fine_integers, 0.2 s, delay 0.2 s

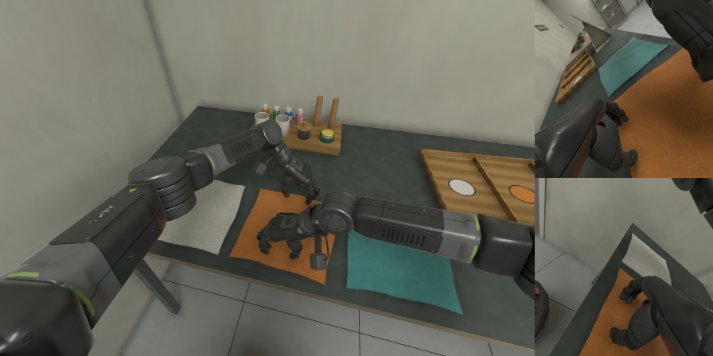R 389 70 30, 0 2 -100, 6 100 2, 50, tips 15 14 124, 24 79 125, 7 79 125, -10 40 66, -22 39 60. L 581 56 30, -1 -2 -100, 7 100 -2, 50, tips 15 -14 124, 23 -79 126, 6 -80 125, -10 -40 66, -22 -39 59. Base. Head 14 43. Camera 90 21 597, 68 18 -71, 25 -97 -1
38910,6980,3026,-973,-31393,-299,5001,1531,1432,12403,2390,7941,12518,667,7925,12488,-994,4019,6600,-2155,3932,5958,58132,5576,3005,-1056,-31350,252,5046,1470,-1411,12432,2349,-7943,12583,625,-7969,12524,-1042,-4044,6556,-2152,-3934,5935,0,0,0,2498,7521

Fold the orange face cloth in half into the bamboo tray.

38974,6954,1750,-975,-31403,-303,5041,1543,1400,12405,2387,7933,12502,665,7930,12480,-994,4020,6609,-2122,3948,5883,58090,5568,1754,-1046,-31345,248,5054,1439,-1393,12446,2351,-7924,12581,623,-7960,12489,-1042,-4044,6562,-2137,-3935,5944,17,2,0,2469,7526
